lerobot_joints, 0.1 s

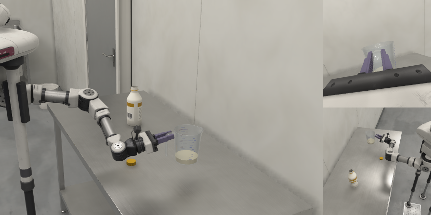R joints 56 84 107 80 18 -86 71, 309 -752 207, 55 -81 22, -83 -56 -1, 22. Torso joints 687. Camera -1137 -1161 899, 89 28 -35, 31 -95 3
{"j1.pos": 55.9, "j2.pos": 84.3, "j3.pos": 107.5, "j4.pos": 80.0, "j5.pos": 17.7, "j6.pos": -86.1, "j7.pos": 70.7, "grip.pos": 20, "t1.pos": 687.5}

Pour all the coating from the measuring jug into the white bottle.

{"j1.pos": 52.4, "j2.pos": 85.0, "j3.pos": 107.6, "j4.pos": 85.2, "j5.pos": 18.2, "j6.pos": -88.8, "j7.pos": 71.5, "grip.pos": 0, "t1.pos": 687.5}
